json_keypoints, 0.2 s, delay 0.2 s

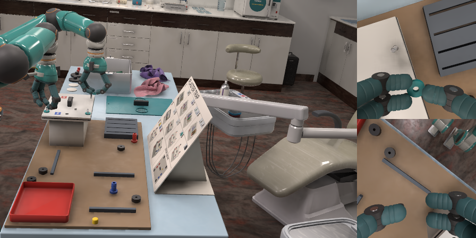R 353 -90 200, 1 -1 -100, -64 77 -1, 19, tips 0 -19 130, 12 17 131, -12 17 131. L 488 175 165, 1 0 -100, 94 -33 1, 9, tips 0 14 130, 12 -12 131, -12 -12 131. Base. Camera 571 -1431 720, 14 92 -37, 99 -11 10
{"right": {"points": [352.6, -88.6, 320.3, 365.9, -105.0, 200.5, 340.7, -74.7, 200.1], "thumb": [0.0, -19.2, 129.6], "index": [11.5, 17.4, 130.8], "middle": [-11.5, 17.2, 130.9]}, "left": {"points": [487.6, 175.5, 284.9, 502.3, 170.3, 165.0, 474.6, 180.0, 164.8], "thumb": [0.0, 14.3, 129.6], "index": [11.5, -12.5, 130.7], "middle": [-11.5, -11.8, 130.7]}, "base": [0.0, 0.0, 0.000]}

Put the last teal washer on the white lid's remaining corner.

{"right": {"points": [352.7, -88.6, 320.3, 366.1, -105.1, 200.5, 340.7, -74.7, 200.0], "thumb": [0.0, -19.0, 129.7], "index": [11.5, 16.8, 130.7], "middle": [-11.5, 17.0, 130.9]}, "left": {"points": [459.8, 214.4, 283.8, 468.0, 211.8, 163.7, 449.1, 218.5, 164.0], "thumb": [0.0, 6.9, 125.8], "index": [11.5, -6.3, 127.5], "middle": [-11.5, -5.8, 127.5]}, "base": [0.0, -0.1, 0.000]}
